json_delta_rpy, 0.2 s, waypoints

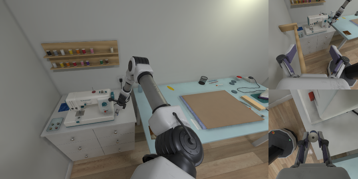R 559 -454 121, 31 19 -93, 45 -89 -3, 27. L 513 355 501, 41 -84 -35, -91 -42 -4, 96. Camera 104 -71 844, 44 -64 -63, -82 -57 0

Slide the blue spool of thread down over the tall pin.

{"right": {"position": {"x": 16.9, "y": 76.1, "z": 73.2}, "rotation": {"roll": 2.2, "pitch": 1.0, "yaw": 0.9}, "grip": 0.19}, "left": {"position": {"x": -0.2, "y": 1.1, "z": -0.4}}}
